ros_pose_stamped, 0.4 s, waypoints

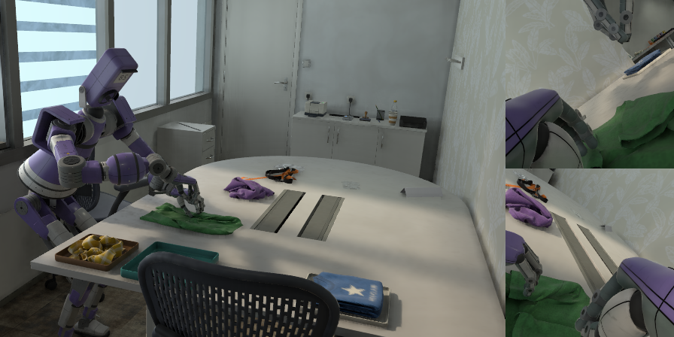R 608 -118 131, 16 18 -97, 62 74 24, 0, tips 14 48 122, 23 50 126, 4 50 125, -12 51 122. L 576 15 30, 57 -10 -82, -80 15 -58, 30, tips 15 -24 125, 21 -69 126, 4 -70 126, -12 -71 122. Base. Camera 1367 -1882 782, -27 93 -26, 96 29 6
right_pose: {position: {x: 0.6077, y: -0.1183, z: 0.1312}, orientation: {x: 0.340, y: 0.932, z: 0.115, w: 0.043}}
right_gripper: {position: 0.0000}
right_thumb: {thumb_x: 0.0137, thumb_y: 0.0477, thumb_z: 0.1224}
right_index: {index_x: 0.0226, index_y: 0.0504, index_z: 0.1256}
right_middle: {middle_x: 0.0041, middle_y: 0.0504, middle_z: 0.1252}
right_ring: {ring_x: -0.0121, ring_y: 0.0513, ring_z: 0.1220}
left_pose: {position: {x: 0.5759, y: 0.0152, z: 0.0303}, orientation: {x: -0.611, y: 0.731, z: -0.233, w: 0.194}}
left_gripper: {position: 0.0304}
left_thumb: {thumb_x: 0.0149, thumb_y: -0.0241, thumb_z: 0.1250}
left_index: {index_x: 0.0210, index_y: -0.0695, index_z: 0.1256}
left_middle: {middle_x: 0.0042, middle_y: -0.0695, middle_z: 0.1258}
left_ring: {ring_x: -0.0125, ring_y: -0.0707, ring_z: 0.1218}
base: {forward: 0.0000, left: 0.0000, turn_left: 0.000}

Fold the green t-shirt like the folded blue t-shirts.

right_pose: {position: {x: 0.6077, y: -0.1182, z: 0.1317}, orientation: {x: 0.340, y: 0.932, z: 0.115, w: 0.043}}
right_thumb: {thumb_x: 0.0173, thumb_y: 0.0640, thumb_z: 0.1142}
right_index: {index_x: 0.0201, index_y: 0.0378, index_z: 0.1195}
right_middle: {middle_x: 0.0042, middle_y: 0.0449, middle_z: 0.1220}
left_pose: {position: {x: 0.5864, y: 0.0162, z: 0.0296}, orientation: {x: -0.610, y: 0.732, z: -0.233, w: 0.194}}
left_gripper: {position: 0.0311}
left_thumb: {thumb_x: 0.0149, thumb_y: -0.0231, thumb_z: 0.1240}
left_index: {index_x: 0.0211, index_y: -0.0688, index_z: 0.1253}
left_ring: {ring_x: -0.0124, ring_y: -0.0707, ring_z: 0.1218}
